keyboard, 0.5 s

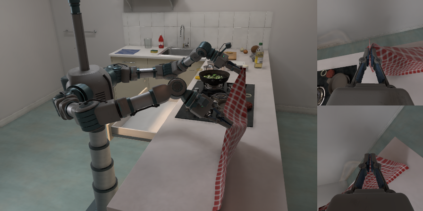R 224 451 808, 80 52 -29, -60 67 -44, 2. L 409 429 1341, 82 48 -30, -44 22 -87, 3. Base. Camera 1792, -2 42 91, 100 4 0

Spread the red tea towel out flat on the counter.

R> d36 r37 s44 e1 l7 z3 L> d47 r21 s16 k13 q6 z2
